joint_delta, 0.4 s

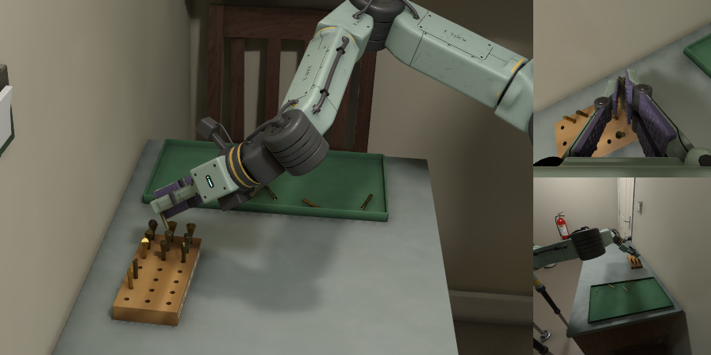R joints 29 108 -98 110 51 -87 -61, 838 142 107, 77 -24 -59, -43 -88 -21, 7. Torso joints 600. Base. Camera 635 1270 790, 4 -87 -49, -100 -7 4

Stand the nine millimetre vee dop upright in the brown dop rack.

R448498457492425474412493 T502 B500500500
